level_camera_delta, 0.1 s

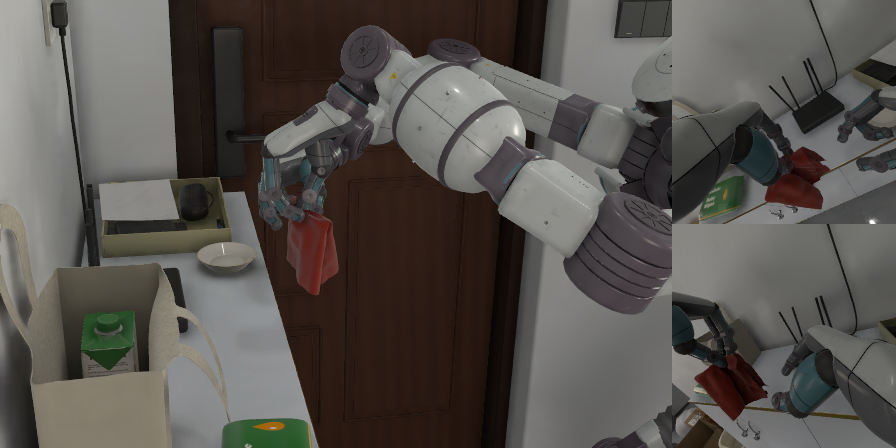R -64 581 1449, 10 53 -84, -98 -9 -17, 19, tips 22 30 153, 23 85 154, 8 54 93. L -54 510 1329, 0 100 0, 98 0 21, 0, tips 23 -48 151, 32 -65 154, 5 -57 152. Camera 1679, 1 37 93, 100 -1 0

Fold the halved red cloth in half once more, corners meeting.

R491493487494499490501t500500500i500500500m500500500 L507496495500500500500t502474489i497518491m502507496
